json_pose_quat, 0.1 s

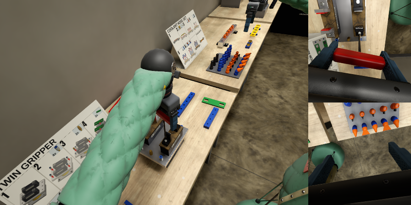R 513 -671 318, 0 0 -100, 0 -100 0, 110. L 600 93 282, 0 0 -100, -96 29 0, 83. Base. Camera 376 408 738, 45 -56 -70, -83 -54 -11
{"right": {"position": [0.513, -0.671, 0.318], "rotation": [0.001, -1.000, 0.000, 0.001], "gripper": 0.110}, "left": {"position": [0.600, 0.093, 0.282], "rotation": [0.001, -0.597, 0.802, -0.001], "gripper": 0.083}, "base": [0.000, 0.000, 0.000]}

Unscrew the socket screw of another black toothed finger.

{"left": {"position": [0.600, 0.094, 0.282], "rotation": [0.000, -0.386, 0.923, 0.000], "gripper": 0.060}}
